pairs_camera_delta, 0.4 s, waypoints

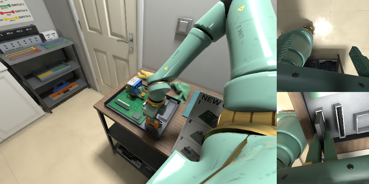R 69 128 547, 0 73 68, 58 -56 60, 6. L -495 464 12, -1 73 68, -66 -51 55, 110. Base. Head -41 43. Camera 566, 0 -73 -68

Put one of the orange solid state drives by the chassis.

R: position x=+0 y=+7 z=+7 rotation rx=+0.2 ry=-0.1 rz=+0.2 grip=-6 | L: position x=+0 y=+0 z=+0 rotation rx=-0.1 ry=-0.1 rz=+0.1 | base forward=+0 left=+0 turn_left=+0.0
